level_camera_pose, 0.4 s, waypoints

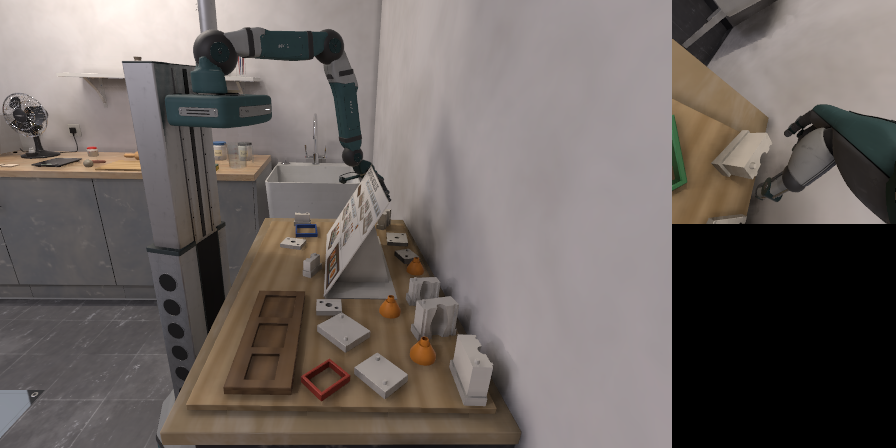R 198 410 1322, 45 86 -24, 47 0 88, 57, tips 15 -2 124, 15 96 125, 6 43 74. Base. Camera 528, 1 36 93, 100 -2 0
R549603581545586476547500588057t500500500i500500500m500500500 B500500500

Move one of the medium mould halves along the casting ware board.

R549613581545586476547500588057
